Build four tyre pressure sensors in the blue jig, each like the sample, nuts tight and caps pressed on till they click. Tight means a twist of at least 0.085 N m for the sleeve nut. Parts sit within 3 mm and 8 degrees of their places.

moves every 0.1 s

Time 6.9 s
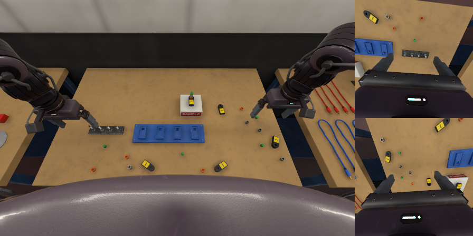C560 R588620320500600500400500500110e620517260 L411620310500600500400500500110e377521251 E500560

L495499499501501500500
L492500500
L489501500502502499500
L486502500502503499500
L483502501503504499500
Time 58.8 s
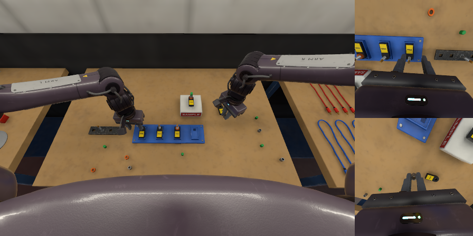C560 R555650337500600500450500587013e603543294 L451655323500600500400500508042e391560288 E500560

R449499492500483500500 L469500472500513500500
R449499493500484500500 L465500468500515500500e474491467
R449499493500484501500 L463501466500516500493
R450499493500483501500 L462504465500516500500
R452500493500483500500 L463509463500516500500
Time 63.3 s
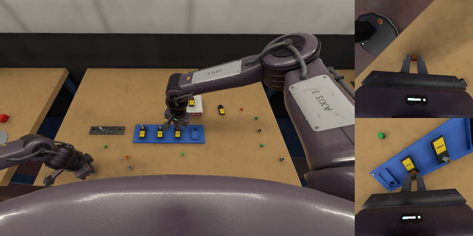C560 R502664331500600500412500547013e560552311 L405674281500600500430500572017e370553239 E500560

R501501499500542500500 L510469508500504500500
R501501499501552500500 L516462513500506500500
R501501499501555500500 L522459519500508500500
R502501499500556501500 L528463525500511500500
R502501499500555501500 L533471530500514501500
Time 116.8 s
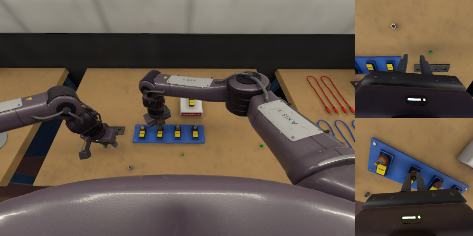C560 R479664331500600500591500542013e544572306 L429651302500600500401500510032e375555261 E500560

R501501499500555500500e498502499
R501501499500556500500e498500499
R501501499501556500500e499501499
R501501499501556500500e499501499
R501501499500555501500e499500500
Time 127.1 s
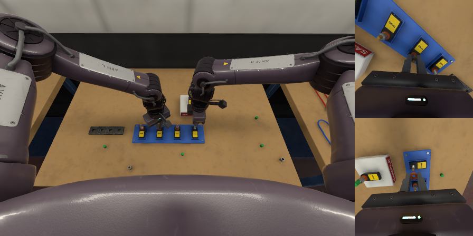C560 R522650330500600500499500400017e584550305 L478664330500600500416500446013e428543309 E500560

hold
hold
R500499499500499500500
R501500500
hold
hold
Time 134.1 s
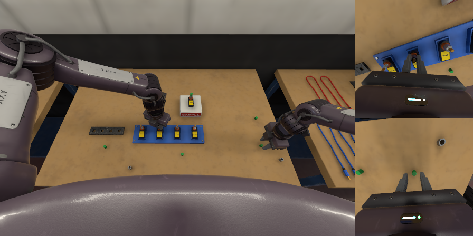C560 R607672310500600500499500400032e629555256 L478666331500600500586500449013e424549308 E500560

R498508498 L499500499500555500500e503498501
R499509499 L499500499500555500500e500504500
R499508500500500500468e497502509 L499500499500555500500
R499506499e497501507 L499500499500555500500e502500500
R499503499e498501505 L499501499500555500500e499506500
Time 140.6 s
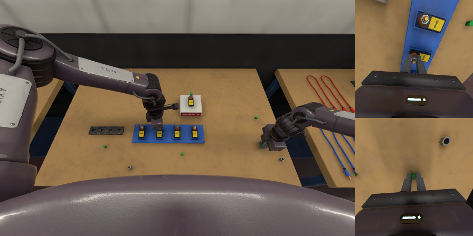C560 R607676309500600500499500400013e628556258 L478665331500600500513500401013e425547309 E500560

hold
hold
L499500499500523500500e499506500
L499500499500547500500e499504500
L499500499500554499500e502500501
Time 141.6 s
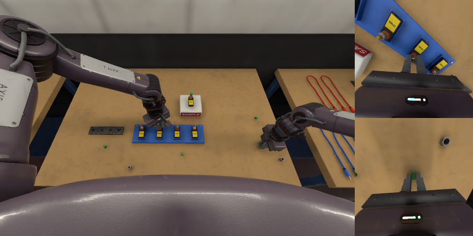C560 R607676309500600500499500400013e628556258 L478665331500600500417500444013e428544309 E500560

L499500498500481500500
R499499499 L499500499500463500500
L499499500500452500500
L499499499500447500500
L499499499500445500500
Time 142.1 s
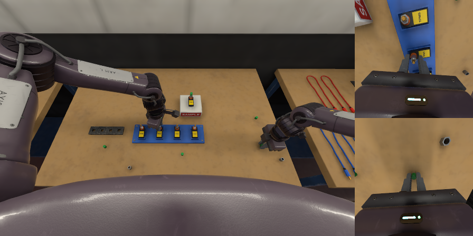C560 R607676309500600500499500400013e628556258 L478665330500600499482499402023e423550308 E500560

L499500499501445500500
L499500499501445500500
L499499499500445500500e494512497
L499499499500446500500
L500500499500446500500
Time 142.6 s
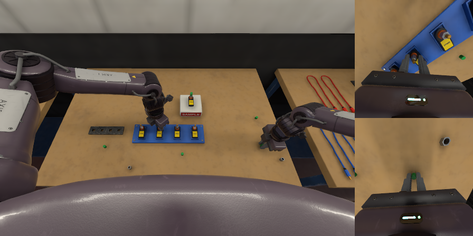C560 R607676309500600500499500400013e628556258 L478665331500600500576500435023e419558306 E500560

L499500499500445500500
L499499499500445500500
L499499499500445500500
L499500499501445500500
L499500499501445500500e499511497
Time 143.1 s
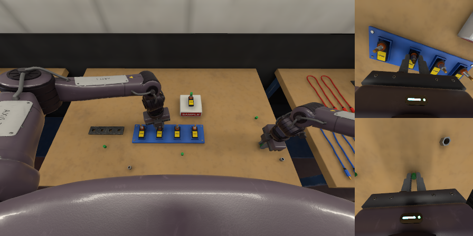C560 R607676309500600500499500400013e628556258 L478665331500600500594500534023e416566304 E500560

L499499498500445500500
L499499499500446500500
L499500499500446500500e500506498
L499500499500445500500e502501500
L499499499500445500500e502499501
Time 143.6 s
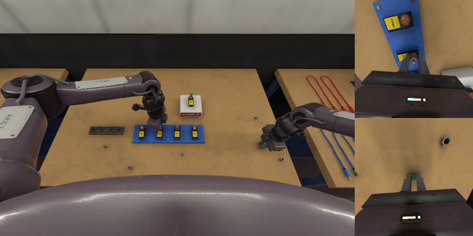C560 R607676309500600500499500400013e628556258 L478665330500600500518500598023e415570302 E500560

L499500499500445500500e502500501
L499499499500445500500e502500501
L499499499500445500500e502500501
L499499499500447500477
L499500499500453499500e502499501
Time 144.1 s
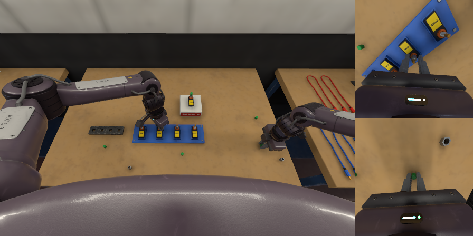C560 R607676309500600500499500400013e628556258 L478665330500600500426500567023e415571302 E500560

L499500499500463499500
L500499499500479500500
L499500498500496500500
L499499498500515500500
L499499498500531500500e505491505
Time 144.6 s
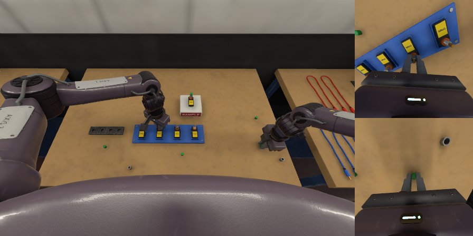C560 R607676309500600500499500400013e628556258 L478665330500600500419500559013e415570302 E500560

L499499499500544500500
L499499499500552500500
L499499499500554500500
L499500499500555500500
L499500499501555500500
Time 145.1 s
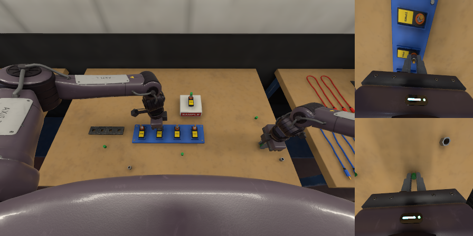C560 R607676309500600500499500400013e628556258 L478665331500600500505500600013e417564304 E500560

L499499499501554500500
L499499499500555500500
L499500499500555500500
L499500499500555500500e509485505
L499499499500551500500
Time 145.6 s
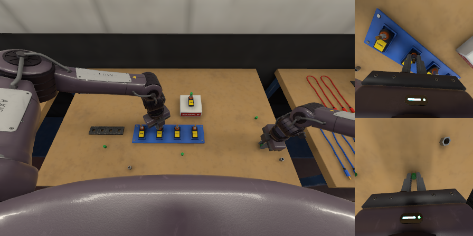C560 R607676309500600500499500400013e628556258 L478665331500600500589500546013e419558306 E500560

L499499499500532500500
hold
hold
hold
L499500499501523500500
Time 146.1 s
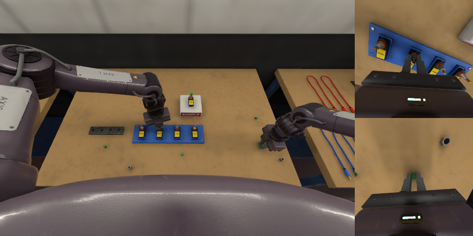C560 R607676309500600500499500400013e628556258 L478665330500600500597500525013e421555307 E500560

L499500499501547500500
L499500499500554500500e512484505
L499500499500554500500
L499500499500555500500e507493502
L499500499500555500500
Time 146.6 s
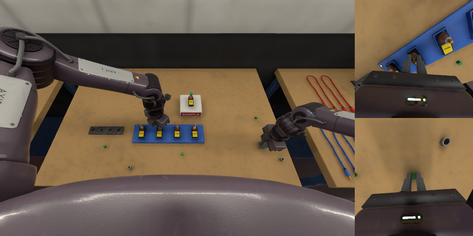C560 R607676309500600500499500400013e628556258 L478665331500600500571500430013e424548308 E500560

L499500499500555500500e503499501
L499500499500555500500e499505500
L499500499500555500500e500503500
Re499500502 L499500499500555500500e503501500
L499500499500555500500e501500501
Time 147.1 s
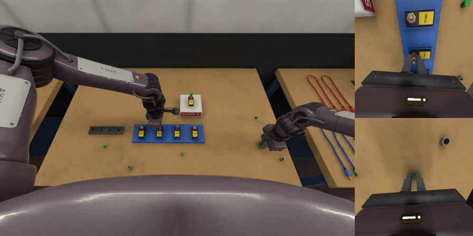C560 R607676309500600500499500400013e628556258 L478665331500600500475500403013e425548308 E500560

L500500499500553500500
L499500499500542500500
L499500498500527500500
L499500498500514500500
hold
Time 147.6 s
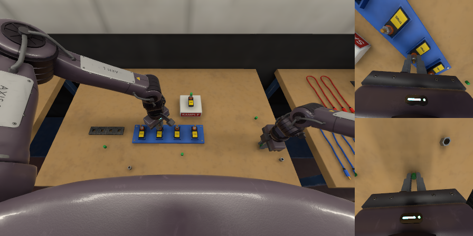C560 R607677309500600500499500400013e628556258 L478666331500600500428500430013e427545309 E500560

hold
R498495499 L499500498500501500518
R497490499 L499499498
R493480500
R487469502
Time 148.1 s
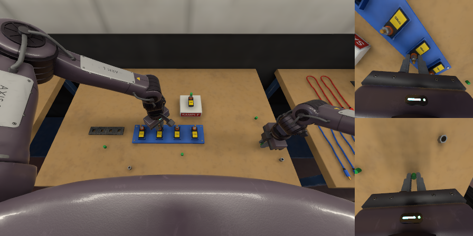C560 R605670309500600500499500400013e628555256 L478666330500600500428500431027e427545309 E500560

R478460503 L499495499
R469458505 L499491500
R461465506 L498483499500498500500
R455475508 L497477497500495500500
R451486509 L494480491500487500500
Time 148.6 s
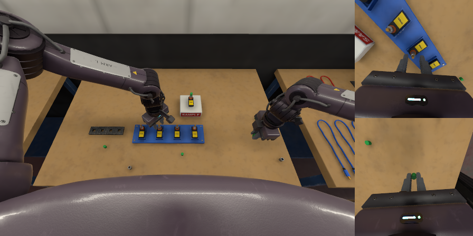C560 R585653314500600500499500400013e627552259 L477658330500600500432500427031e425541308 E500560

R449494508e483498541 L489488484500477500500
R448498508e479497543 L484494477500465500500
R448498509 L480498472500456500500
R447499509 L478500469500453500500
R448499508 L478501468500452500500
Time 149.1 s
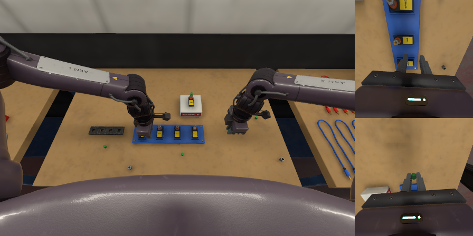C560 R557652319500600499499499400013e616552281 L468655316500600500500500400031e411543303 E500560

R449499508501500500500 L479503468500451500500
R449499509 L479505469500451500500
R449500509e458503533 L479509469500451500500
R449500509 L479514468500451500500
R449499509 L479518468500451500500
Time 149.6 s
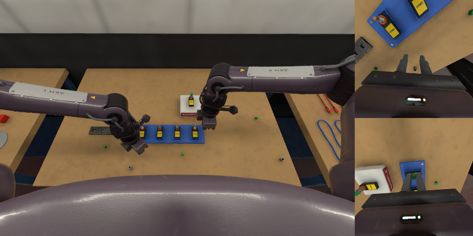C560 R529652325500600500499500400013e595554300 L457661299500600500580500441031e396551293 E500560

R450499508 L479519468500451500500e478517479
R453499508 L480518469500452500500e477521473
R456499508 L482516471500454500500e477521470
R462499506 L484513476500462500500e483513475
R470499505 L489508482500473500500e489507482
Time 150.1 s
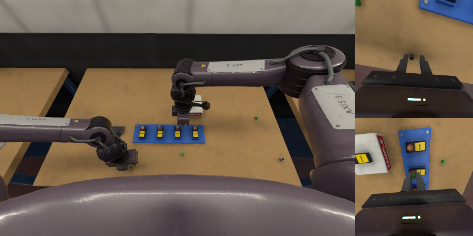C560 R506651329500600500499500400013e573557309 L447669285500600500598500518031e384561279 E500560

R480499504 L495504489500484500500e494502491
R489499502 L499501495500493500500
R496500500
R499500499
hold
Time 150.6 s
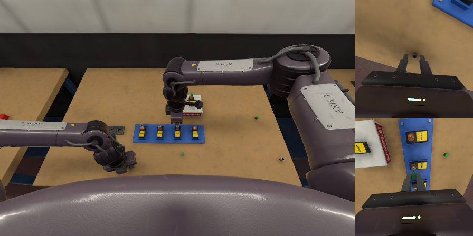C560 R500651330500600500499500400013e566557309 L446670283500600500596500528031e382561276 E500560

hold
hold
R501499499
hold
R503499499 L503499500
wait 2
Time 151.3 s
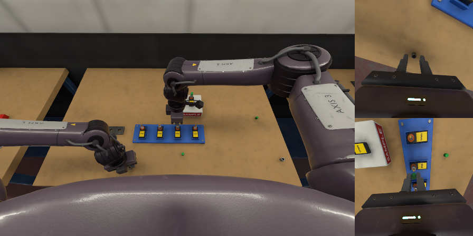C560 R501651330500600500499500400013e567557309 L446670283500600500596500528031e383561276 E500560

hold
R502502499 L501501498
R502506499 L502502498500499500500
R503509499 L502505499
R502511499 L502508499
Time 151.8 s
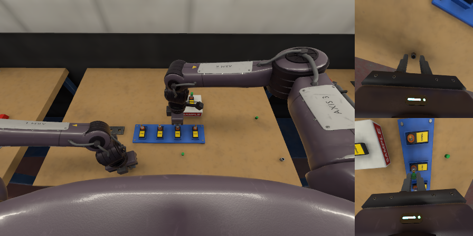C560 R501654331500600500499500400013e567558309 L447672283500600499596500529031e383562277 E500560

R502511499 L501509499
R501510499 L501508499501499500469
R501509499 L500506499
R501509498 L501503499
R501508499
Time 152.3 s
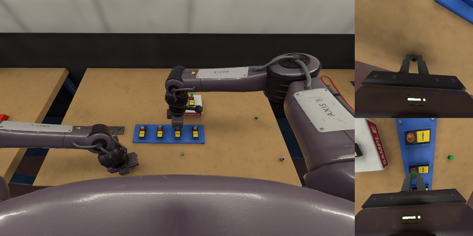C560 R502660330500600500499500400013e566562309 L447676283500600500596500530014e384564277 E500560

R501506499
R501504499
R501506499
hold
R501506499
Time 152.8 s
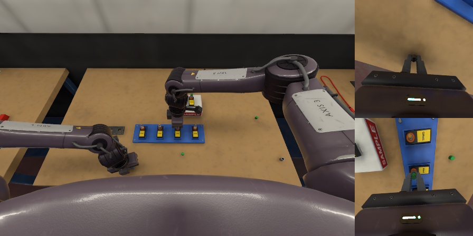C560 R501661331500600500499500400013e565563310 L447676283500600500596500530013e384564278 E500560

L501497501500499500500
L501491503500496500500
R501503499 L502479509500485500500
R501501499 L504467516500472500500
R501498499 L505460522499460501500
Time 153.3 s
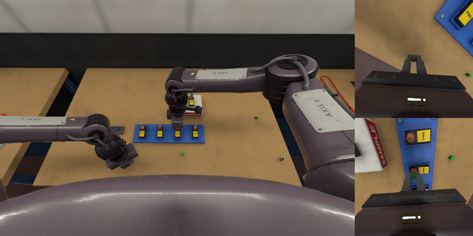C560 R501661331500600500499500400013e566562309 L448665288501600500582499557013e383561277 E500560

R501496499e499495501 L506458526499452501500e504484509
L507464528500449500500e507485511
R501497498 L507473528500448500500
L507485528499447500500
L507494528499448500500
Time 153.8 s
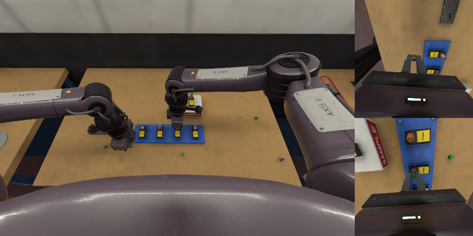C560 R501660331500600500499500400013e566561309 L451650304500600500498500600013e385556281 E500560

L507499528500448501500
L507500529501448500500e514502515
L507499529501448500500e513501514
L507499528500448500500e515497516
L507500527500448500500e516498516
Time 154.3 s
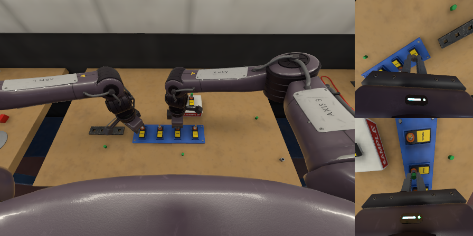C560 R501660330500600500499500400013e566561309 L454651320500600500415500553013e392556289 E500560

L506499528501449500500e514501513
L506499524501455500500
L505499519500464500500
L503499511500478500500
L502499504501490500500
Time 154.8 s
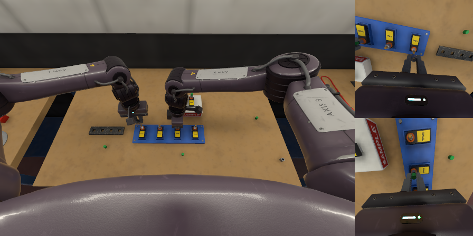C560 R501660330500600500499500400013e565561309 L456651331500600500400500490013e398558293 E500560

hold
hold
hold
hold
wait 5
R501500499 L501502498
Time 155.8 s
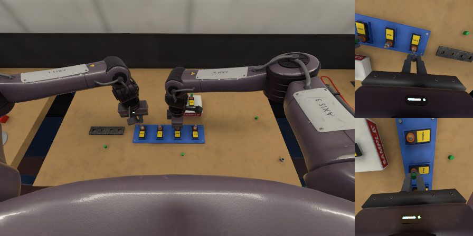C560 R501660330500600500499500400013e566561309 L456651331500600500401500489013e398558293 E500560

R501501499 L501505498
R501501499 L501509498
R501501499500500500518 L501511498
L501513498
L501513499
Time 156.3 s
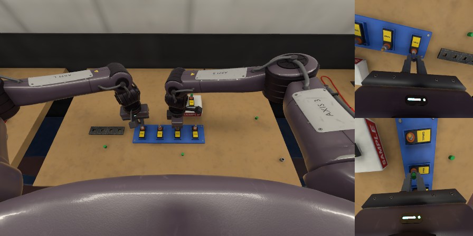C560 R501661330500600500499500400018e565562309 L456657330500600500401500489013e399561294 E500560

L501512499
R502498499 L501511499
R502494499 L501510499
R503490498500499500500 L501509499500500500500
R508488496 L501507499e504501503
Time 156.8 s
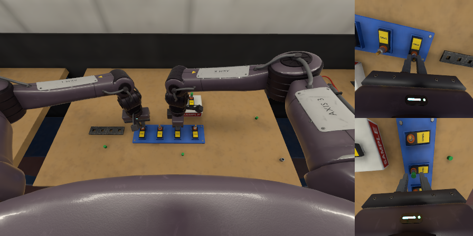C560 R502658330500600500500500400031e566561309 L457663330500600500401500489013e400564294 E500560

R514489495500498500500 L501505499
R522493493500497500500 L501502499
R531497490500496500500 L501502498500503500500
R539500487500495500500 L501501499500518500500
R544500486500494500500 L501500499500536500500
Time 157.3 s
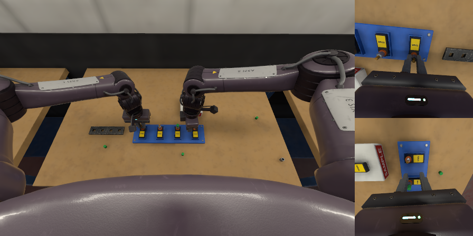C560 R518656325500600500507500400031e580558306 L456664331500600500400500508013e400564295 E500560

R548500485500494500500e541492485 L501500499500548500500e506491506
R549500484500493500500 L501500498500553500500
R549499484500493500500 L501500498500555500500
R550499484499493500500 L501500498500555500500e506488506
R550500484500493500500 L501500498500555500500
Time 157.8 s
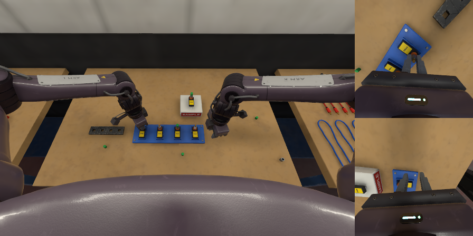C560 R545656317500600500521500402031e604554294 L456664331500600500454500589013e402558297 E500560

R549500484500493500500 L500500499500555500500
R549500484500493500500 L500500499500555500500
R549499485500494499500e530493463 L500501499500555500500e509488507
R549500485500494499500e526495461 L500501499501555500500
R549501485500493500500e524497458 L500500499501555500500e504497502
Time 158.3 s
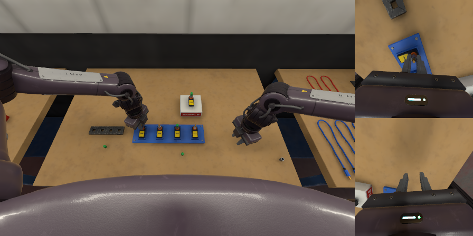C560 R572656309500600500533500406031e622551272 L456664331500600500554500584013e405551300 E500560

R549503484499493500500 L500500499500555500500
R548504484500493500500 L500501499500555499500e502502501
R549508484500493499500 L500501499500555499500
R548511484500493499500 L500501499500554500500
R548513485500493500500e502502483 L500501499500555500500e499505499
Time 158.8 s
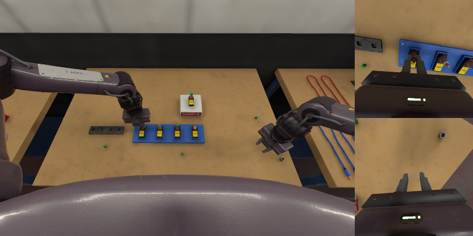C560 R599660301500600500545500411031e631552248 L456664331499600500600501495013e406549301 E500560

R549514485500493500500e503500474 L500501499500555499500e496509498
R546513487501494500500e502503474 L500501499500555499500e497506498
R543514484500494500500e501504481 L500501499500555499500
R536512488500494499500e500501490 L500501499500555499500e501502500
R529510490500496499500e501499496 L500501499500555500500e500503500
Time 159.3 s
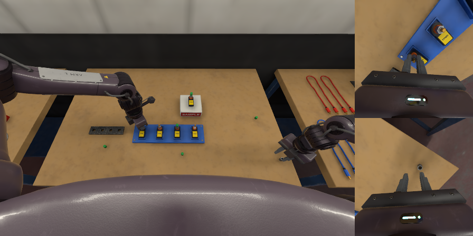C560 R622669294500600500555500417031e632554236 L456665331499600500546501411013e404551300 E500560

R520506494500498500500e501499499 L500501499500555499500e500503500
R512503495500498500500e501499501 L500501499499555499500e501500501
R506501497 L500501499500555499500e501501500
L500501499500551499500
L500501499500532500500
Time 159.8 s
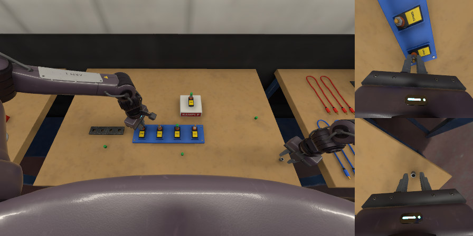C560 R627671292500600500557500418031e632553235 L456665331500600500452500412013e405551300 E500560

L500501499500511500500
hold
R499499499
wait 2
R498499499
hold
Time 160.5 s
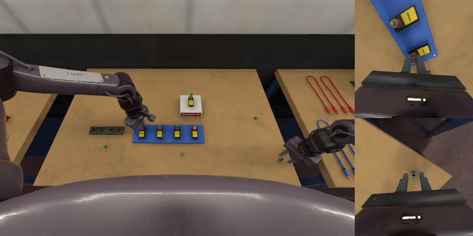C560 R627671292500600500557500418031e632553235 L456665331499600500448500414013e405550301 E500560

R498499499
hold
hold
hold
R498500499 L500501499500514499500
R497501499500501500500 L500501499500527499515
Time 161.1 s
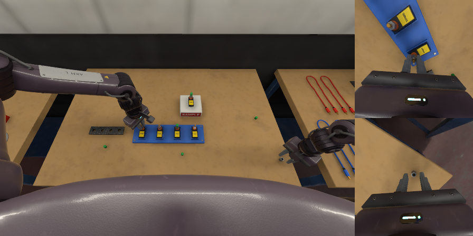C560 R626671292500600500557500418031e632553235 L456665331500600500436500423013e406549301 E500560

R497505498500502500500 L500501499500519500510
R498508498 L500501499500502500500
R499509499 L500501499500480499500
R499508500501501500469 L500501498500462499500
R499505499 L499500498500452500500
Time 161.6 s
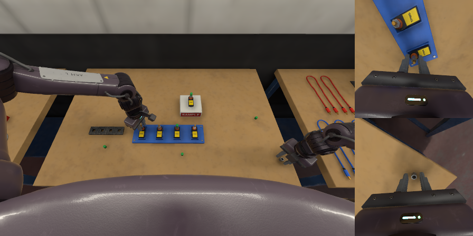C560 R626676292499600500555500416031e631553238 L456665331500600500460500408023e405551300 E500560

R499502498 L499499499500447500500
L499499499500445500500
R499500499 L499499499501445500500
L499499499501445500500e497509497
L499499499500445500500
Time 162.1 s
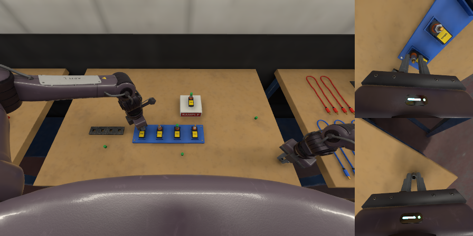C560 R626676292500600500555500416013e632553239 L456665331500600500559500419023e402558298 E500560

L500499500500446500500
R499499499 L499500499500445500500
R498496500500499500500 L499500499500445500500
R497491500500498499500 L499499499500445500500
R493479501500494499500 L499499499501445500500e498508497
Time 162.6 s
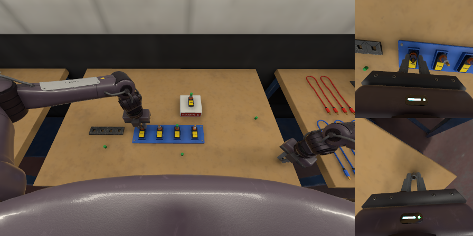C560 R625674292500600500557500418013e631553238 L456665331500600500599500511023e400564295 E500560

R488467503500489500500e501499487 L499499498501445500500
R480460506500481500500e501497491 L499499498500446500500
R472459509500473500500 L499500499500446499500
R463464512499464500500 L499500500500445500500
R457472516499458500500 L499500500500445500500
